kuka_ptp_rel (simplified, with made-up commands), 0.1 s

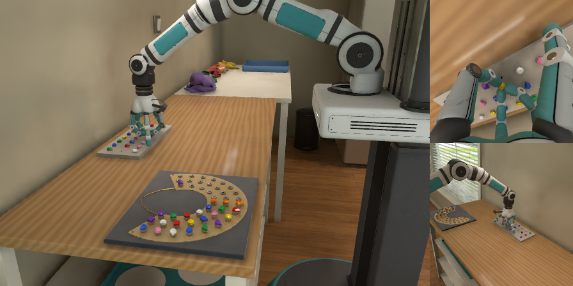R joints 6 58 67 0 54 -12, 732 -69 34, 0 0 -100, 100 10 0, 10, tips 0 -12 132, 99 -32 139, 7 11 132, -8 11 132, -101 -33 139. Torso joints 672. Base. Camera 257 1076 444, 18 -92 -34, -98 -19 -1

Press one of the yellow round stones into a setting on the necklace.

PTP_REL {A1 0.00, A2 -0.02, A3 -0.02, A4 0.00, A5 0.05, A6 0.00}
GRIP(0.0)
SET_thumb({thumb_x 0.0, thumb_y -0.7, thumb_z 1.0})
SET_index({index_x -2.3, index_y 0.6, index_z 1.1})
